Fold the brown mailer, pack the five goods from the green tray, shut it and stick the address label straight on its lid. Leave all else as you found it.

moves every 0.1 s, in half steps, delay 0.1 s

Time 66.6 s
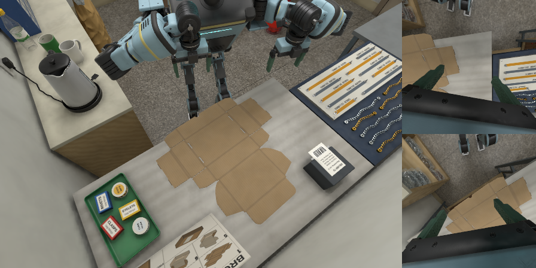C563 R489648392500600500598500520110e421628389 L580655402500600500598500520110e636635443

hold
R500496500 L500496500
R500486500e499486503 L500486500e499486503
R500472500e499472504 L500474500e499472504
R501462502e498462507 L500462500e499460503
R501454502e502458506 L498454501e496460501
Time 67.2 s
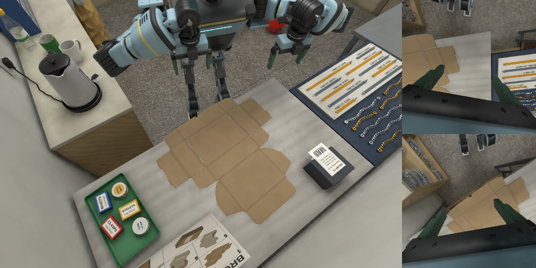C563 R489644392500600500598500520110e421625389 L580651402500600500598500520110e635631443

R500450500498500501500e502456506 L499450503498500501500e494458502
R500452500e500454506 L500450500e498456505
R500456500e498456507 L502454499e498454505
R500456500e498456507 L500456500e496454506
R500458500e498458507 L500458500499500498500e495458504
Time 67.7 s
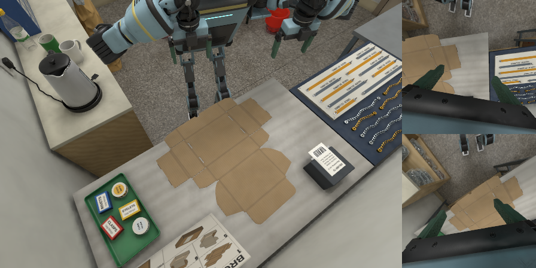C563 R489630392500600499598500520110e421612391 L580637403500600499598500520110e634619445

R500456500e498458507 L500458500e495458504
R500458500499500498500e498456507 L500458500e498456505
R501456502e497456510 L501456502e496454508
R499458503e499458509 L501458502e496458508
R500458500e502458510 L498458501e494460507
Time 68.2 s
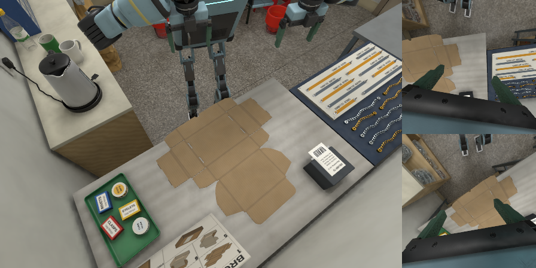C563 R489619392501600499598500520110e421600393 L580626403501600499598500520110e633607446

R500458500e502456510 L500456500e492456507
R500460500e500458513 L500458500e493458511
R499468498e498462513 L500468500e494462513
R499478498501500502500e497466516 L499480498e495466515
R501494497503500501500 L501494497503500501500e496484508
